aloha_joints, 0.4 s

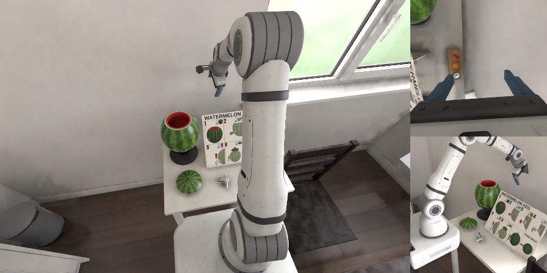R joints 4 28 93 8 31 72, 721 -35 359, 47 3 -88, 87 13 47, 101. Torso joints 609. Base. Head -10 50. Camera 0 137 837, 63 -11 -77, -17 -98 0
[0.076, 0.489, 1.626, 0.134, 0.541, 1.261, 0.91, 0.609, 0.000, 0.000, 0.000, -0.174, 0.871]

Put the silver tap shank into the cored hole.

[0.127, 0.549, 1.539, 0.215, 0.679, 0.883, 0.86, 0.609, 0.000, 0.000, 0.000, -0.175, 0.871]
